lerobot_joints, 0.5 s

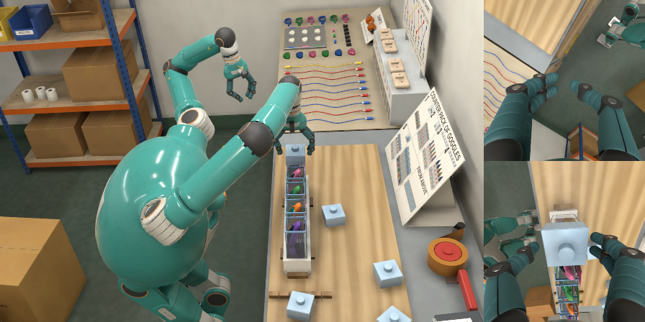R joints 152 17 -95 70 130 -84 78, 409 165 207, 2 0 -100, 100 1 2, 79, tips 0 -48 145, 12 47 147, -12 48 147. L joints 126 139 -58 130 -53 111 -122, 228 422 269, 18 0 -98, -85 -50 -16, 16, tips 0 17 145, 12 -16 146, -12 -16 147. Torso joints 408. Base. Camera 464 -1205 1220, -13 79 -60, 99 9 -11
{"right_j1.pos": 151.6, "right_j2.pos": 17.4, "right_j3.pos": -94.7, "right_j4.pos": 69.9, "right_j5.pos": 130.5, "right_j6.pos": -83.6, "right_j7.pos": 77.9, "right_grip.pos": 62, "right_thumb_x.pos": 0.0, "right_thumb_y.pos": -48.2, "right_thumb_z.pos": 145.1, "right_index_x.pos": 11.5, "right_index_y.pos": 47.4, "right_index_z.pos": 146.8, "right_middle_x.pos": -11.5, "right_middle_y.pos": 47.7, "right_middle_z.pos": 146.6, "left_j1.pos": 125.6, "left_j2.pos": 139.5, "left_j3.pos": -57.5, "left_j4.pos": 130.1, "left_j5.pos": -52.9, "left_j6.pos": 111.2, "left_j7.pos": -122.0, "left_grip.pos": 13, "left_thumb_x.pos": 0.0, "left_thumb_y.pos": 17.1, "left_thumb_z.pos": 145.0, "left_index_x.pos": 11.5, "left_index_y.pos": -16.5, "left_index_z.pos": 146.2, "left_middle_x.pos": -11.5, "left_middle_y.pos": -16.3, "left_middle_z.pos": 146.5, "t1.pos": 408.3, "forward.pos": 0.0, "left.pos": 0.0, "turn_left.pos": 0.0}

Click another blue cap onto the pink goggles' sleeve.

{"right_j1.pos": 152.1, "right_j2.pos": 21.1, "right_j3.pos": -93.0, "right_j4.pos": 64.2, "right_j5.pos": 130.4, "right_j6.pos": -91.2, "right_j7.pos": 80.9, "right_grip.pos": 67, "right_thumb_x.pos": 0.0, "right_thumb_y.pos": -51.6, "right_thumb_z.pos": 145.1, "right_index_x.pos": 11.5, "right_index_y.pos": 50.7, "right_index_z.pos": 146.8, "right_middle_x.pos": -11.5, "right_middle_y.pos": 50.7, "right_middle_z.pos": 146.6, "left_j1.pos": 125.5, "left_j2.pos": 139.4, "left_j3.pos": -57.7, "left_j4.pos": 130.2, "left_j5.pos": -53.0, "left_j6.pos": 111.0, "left_j7.pos": -121.9, "left_grip.pos": 13, "left_thumb_x.pos": 0.0, "left_thumb_y.pos": 17.2, "left_thumb_z.pos": 145.0, "left_index_x.pos": 11.5, "left_index_y.pos": -15.8, "left_index_z.pos": 146.2, "left_middle_x.pos": -11.5, "left_middle_y.pos": -16.0, "left_middle_z.pos": 146.5, "t1.pos": 409.1, "forward.pos": 0.0, "left.pos": 0.2, "turn_left.pos": 0.0}
